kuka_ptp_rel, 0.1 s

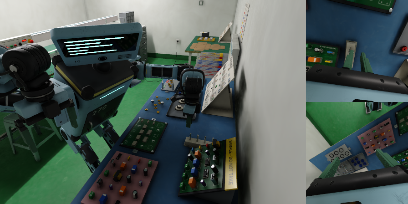R joints 29 123 32 104 130 -104 30, 379 -395 345, 0 0 -100, 0 100 0, 110. L joints 120 32 -77 94 -90 102 -104, 539 148 112, -1 0 -100, -22 97 1, 22. Torso joints 331. Base. Camera 843 -562 682, -51 69 -51, 81 58 -2

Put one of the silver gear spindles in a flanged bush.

L: PTP_REL {A1 -0.25, A2 -1.20, A3 -0.45, A4 -1.46, A5 -0.71, A6 -0.52, A7 -0.75}
